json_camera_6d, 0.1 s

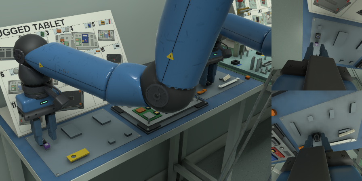R 259 -38 1102, 0 89 45, 83 -25 50, 32. L -227 114 756, 0 89 45, 78 -28 56, 25. Base. Camera 487, 0 -89 -45
{"right": {"position": [0.259, -0.038, 1.102], "rotation": [-0.559, -0.376, 0.739, 0.829, -0.251, 0.499], "gripper": 0.032}, "left": {"position": [-0.227, 0.114, 0.756], "rotation": [-0.626, -0.354, 0.694, 0.779, -0.279, 0.561], "gripper": 0.025}, "base": [0.000, 0.000, 0.000]}

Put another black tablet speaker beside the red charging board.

{"right": {"position": [0.259, -0.038, 1.102], "rotation": [-0.559, -0.377, 0.739, 0.829, -0.251, 0.499], "gripper": 0.000}, "left": {"position": [-0.227, 0.114, 0.756], "rotation": [-0.626, -0.354, 0.695, 0.779, -0.279, 0.561], "gripper": 0.025}, "base": [0.000, 0.000, 0.000]}
